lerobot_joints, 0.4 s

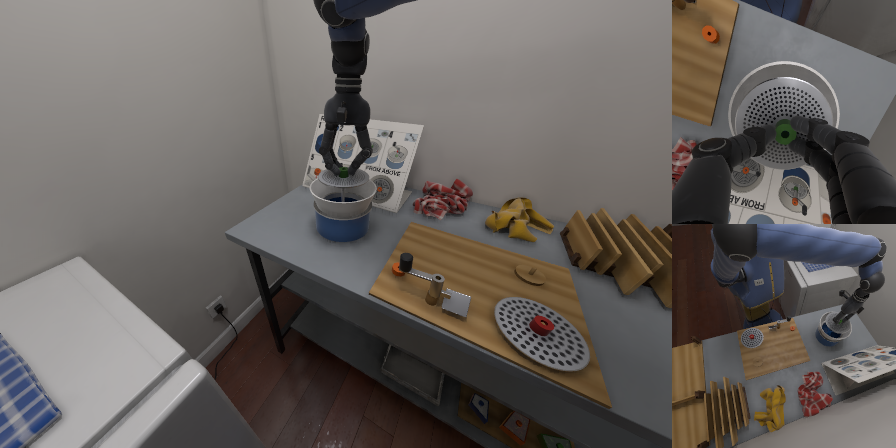R joints 136 3 -114 88 -69 48 84, 717 153 200, -2 2 -100, 0 100 2, 16, tips 0 -21 176, 15 17 178, -15 17 178. Torso joints 455. Base. Head 15 35. Camera 141 21 427, 79 21 -58, 26 -97 0
{"j1.pos": 136.4, "j2.pos": 2.8, "j3.pos": -114.4, "j4.pos": 87.5, "j5.pos": -69.4, "j6.pos": 48.2, "j7.pos": 83.8, "grip.pos": 10, "thumb_x.pos": 0.0, "thumb_y.pos": -21.0, "thumb_z.pos": 175.9, "index_x.pos": 15.2, "index_y.pos": 17.4, "index_z.pos": 177.9, "middle_x.pos": -15.2, "middle_y.pos": 16.9, "middle_z.pos": 177.5, "t1.pos": 454.7, "forward.pos": 0.0, "left.pos": 0.0, "turn_left.pos": 0.0, "pan.pos": 15.0, "tilt.pos": 35.1}

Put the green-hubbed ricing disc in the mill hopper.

{"j1.pos": 135.9, "j2.pos": 3.0, "j3.pos": -114.2, "j4.pos": 87.9, "j5.pos": -69.1, "j6.pos": 47.4, "j7.pos": 84.2, "grip.pos": 1, "thumb_x.pos": 0.0, "thumb_y.pos": -2.7, "thumb_z.pos": 168.5, "index_x.pos": 15.2, "index_y.pos": 0.6, "index_z.pos": 171.0, "middle_x.pos": -15.2, "middle_y.pos": 1.9, "middle_z.pos": 171.5, "t1.pos": 454.8, "forward.pos": 0.0, "left.pos": 0.0, "turn_left.pos": 0.0, "pan.pos": 15.0, "tilt.pos": 35.0}
